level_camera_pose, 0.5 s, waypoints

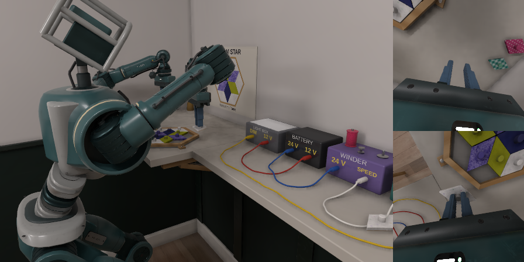R 1 291 1060, 0 100 -1, -34 1 94, 13. L -155 266 1384, 0 100 0, -69 0 73, 26. Base. Camera 373, -1 29 96, 100 3 0
R500573515500600499466501594013 L461567596500600500431500573026 B500500500

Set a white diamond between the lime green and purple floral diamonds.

R489580531500600500457500590009
